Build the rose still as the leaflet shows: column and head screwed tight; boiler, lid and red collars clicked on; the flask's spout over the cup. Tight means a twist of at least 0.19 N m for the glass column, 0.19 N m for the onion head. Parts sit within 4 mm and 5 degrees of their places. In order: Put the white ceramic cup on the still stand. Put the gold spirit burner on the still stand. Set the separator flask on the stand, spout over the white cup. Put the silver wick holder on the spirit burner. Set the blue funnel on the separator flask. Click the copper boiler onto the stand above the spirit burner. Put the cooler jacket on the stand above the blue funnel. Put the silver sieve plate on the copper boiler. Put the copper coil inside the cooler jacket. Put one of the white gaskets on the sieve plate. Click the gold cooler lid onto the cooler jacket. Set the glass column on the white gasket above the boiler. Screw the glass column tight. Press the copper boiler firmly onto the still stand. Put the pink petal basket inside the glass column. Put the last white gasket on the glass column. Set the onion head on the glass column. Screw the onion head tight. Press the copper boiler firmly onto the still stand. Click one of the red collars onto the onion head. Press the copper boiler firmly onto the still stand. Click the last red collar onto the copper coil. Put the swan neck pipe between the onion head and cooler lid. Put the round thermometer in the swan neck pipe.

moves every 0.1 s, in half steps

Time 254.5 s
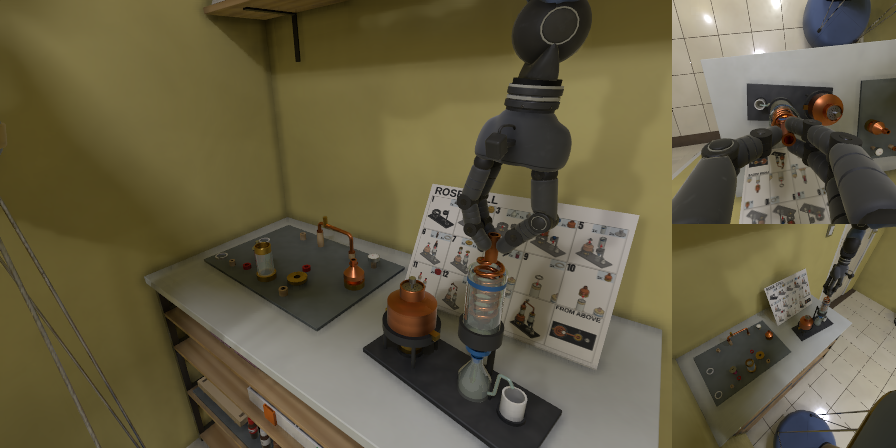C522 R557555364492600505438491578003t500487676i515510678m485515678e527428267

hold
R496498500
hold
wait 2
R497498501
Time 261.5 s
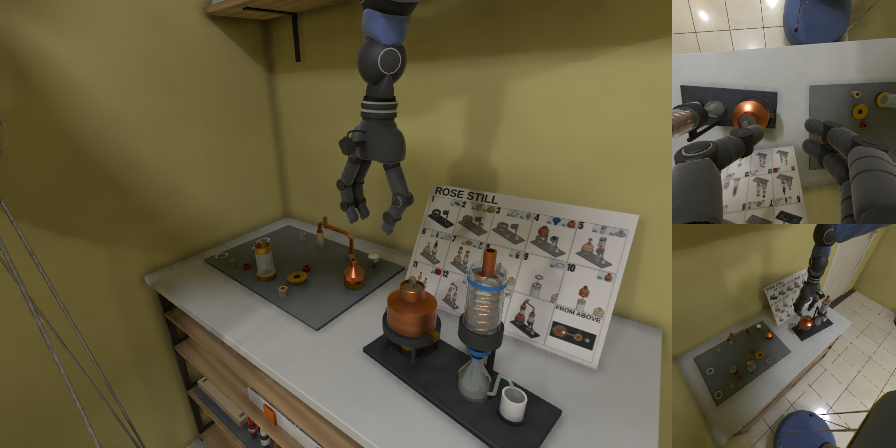C522 R514559404494600503435493576051t500462676i515536678m485536678e538427306

R444522568501496498500t500499500i500501500m500501500e509512589
R443520570501496498500
R443520570501496498500t500499500i500501500m500501500
R441520569501496498500
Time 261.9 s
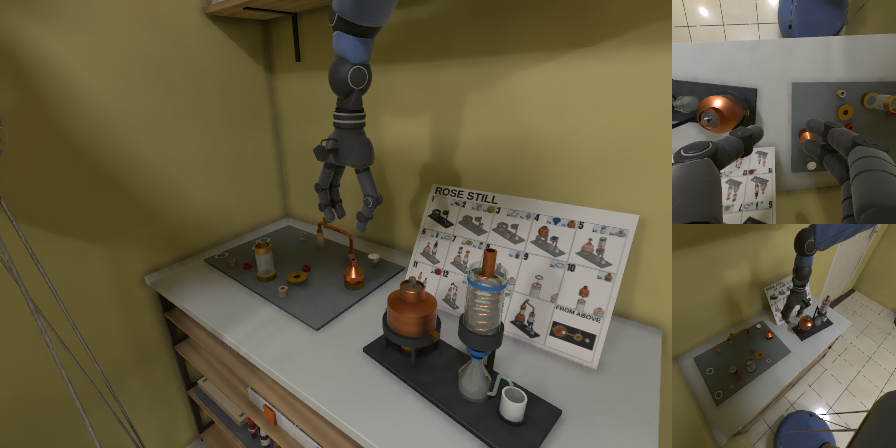C522 R503564419495600503433495574053t500461676i515537678m485537678e540430327

R445520566501496498500e497518592
R445520566499496497500e494514593
R444520568t500499500i500501500m500501500e490516593
R442522567501496498500e484522590
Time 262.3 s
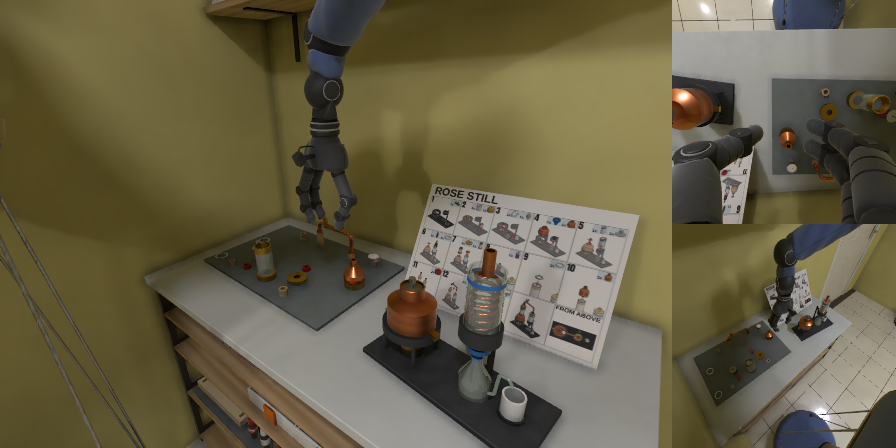C522 R491570434496600501431496572054t500461676i515537678m485537678e538433349

R446516569501496498500t500498500i500502500m500502500e484520586
R445518571501496498500e479522588
R446520569501496498500e475526586
R448518568501496498500e474520585
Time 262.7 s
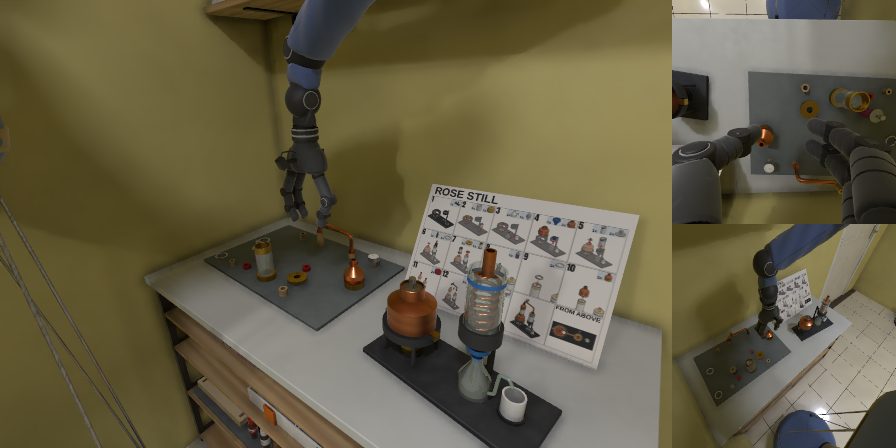C522 R481574449497600501429497570057t500459676i515539678m485539678e534437368

R446520565499496497500t500499500i500501500m500501500
R444518564499496497500
R442514567501496498500
R441522565501496498500e459522578
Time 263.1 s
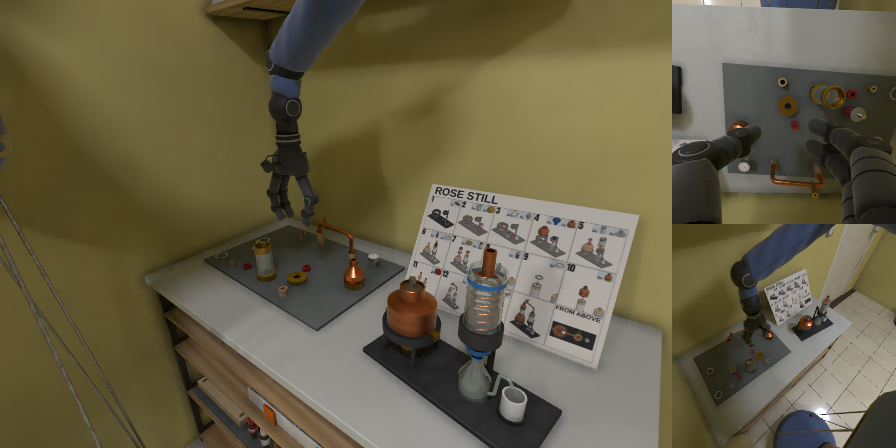C522 R469579463498600500427499568058t500459676i515540678m485540678e527442387

R444520568i500501500m500501500
R447516572501498498500
R451520572501498498500
R454516575e452520570
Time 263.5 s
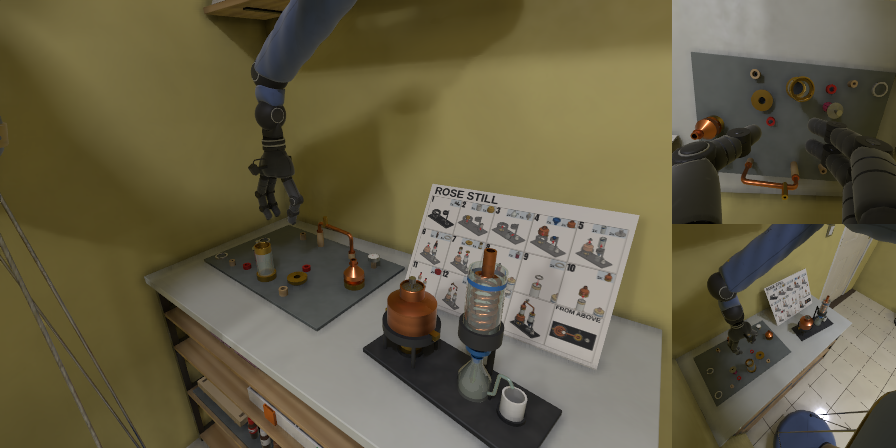C522 R458583478499600500426500567059t500459676i515540678m485540678e517446404

R454520575501498498500
R457518577
R457514577
R457514579e443520561
